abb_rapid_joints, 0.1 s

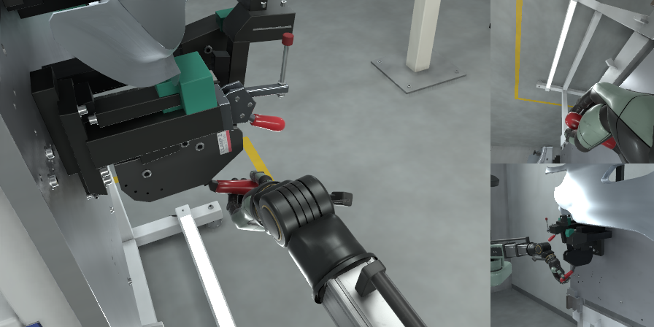R joints 38 101 102 78 -2 -48 -150, 636 -494 1124, 57 -82 -6, 27 26 -93, 6, tips 16 43 121, 22 66 126, 4 62 125, -13 61 122. Torso joints 630. Camera 347 37 1701, 37 -65 -67, -90 -42 -9
MoveAbsJ [37.5,100.6,101.6,78.2,-1.6,-48.0,-150.0], vmax, fine, tool0;
g_MoveTo 5.9;
Set_thumb [16.0,43.3,121.2];
Set_index [22.0,66.2,126.0];
Set_middle [3.8,62.1,125.4];
Set_ring [-12.9,60.9,121.8];
Set_torso [629.9];

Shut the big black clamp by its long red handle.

MoveAbsJ [36.2,102.0,101.2,78.0,-8.5,-50.4,-150.4], vmax, fine, tool0;
g_MoveTo 0.0;
Set_thumb [17.0,50.5,118.1];
Set_index [20.6,52.5,122.0];
Set_middle [3.8,57.5,123.3];
Set_ring [-12.2,57.7,120.8];
